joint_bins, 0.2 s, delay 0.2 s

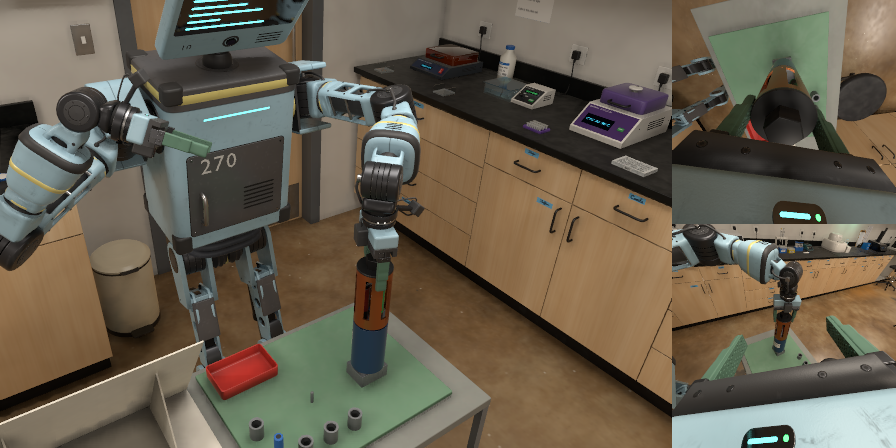R joints 58 56 -3 134 -82 72 -11, 355 -198 564, 52 79 -33, 84 -42 34, 110. L joints 108 10 -106 62 -74 83 117, 551 64 302, 0 0 -100, 92 -39 0, 76. Torso joints 519. Base. Camera 1243 -558 978, -68 51 -52, 58 81 3

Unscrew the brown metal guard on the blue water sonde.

128 128 128 128 128 128 128 255 130 128 125 129 131 126 180 145 128 128 128 128
